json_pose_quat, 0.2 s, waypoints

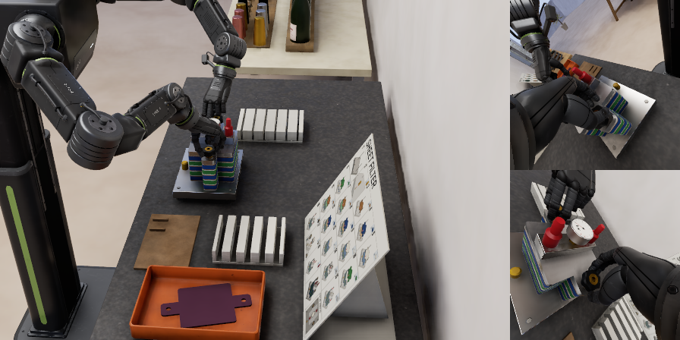R 439 -88 953, 1 1 -100, 86 51 1, 31, tips 3 19 103, 22 61 105, 8 65 106, -8 35 47, -18 35 43. L 433 75 954, 0 0 -100, 32 95 0, 21, tips 26 -30 101, 19 -65 105, 3 -63 105, -8 -34 52, -18 -33 48. Base. Camera 697 -1558 1882, -8 83 -56, 100 8 -1
{"right": {"position": [0.439, -0.088, 0.953], "rotation": [0.002, 0.493, 0.870, 0.004], "gripper": 0.031, "thumb": [0.003, 0.019, 0.103], "index": [0.022, 0.061, 0.105], "middle": [0.008, 0.065, 0.106], "ring": [-0.008, 0.035, 0.047], "little": [-0.018, 0.035, 0.043]}, "left": {"position": [0.433, 0.075, 0.954], "rotation": [0.000, 0.161, 0.987, 0.001], "gripper": 0.021, "thumb": [0.026, -0.030, 0.101], "index": [0.019, -0.065, 0.105], "middle": [0.003, -0.063, 0.105], "ring": [-0.008, -0.034, 0.052], "little": [-0.018, -0.033, 0.048]}, "base": [0.000, 0.000, 0.000]}

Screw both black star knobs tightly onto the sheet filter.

{"right": {"position": [0.440, -0.088, 0.951], "rotation": [-0.001, 0.493, 0.870, 0.001], "gripper": 0.038, "thumb": [0.005, 0.012, 0.103], "index": [0.022, 0.065, 0.105], "middle": [0.008, 0.068, 0.105], "ring": [-0.008, 0.035, 0.049], "little": [-0.018, 0.034, 0.043]}, "left": {"position": [0.439, 0.078, 0.952], "rotation": [0.000, -0.022, 1.000, 0.001], "gripper": 0.058, "thumb": [0.006, 0.003, 0.102], "index": [0.020, -0.069, 0.105], "middle": [0.005, -0.069, 0.105], "ring": [-0.008, -0.034, 0.053], "little": [-0.017, -0.033, 0.049]}}
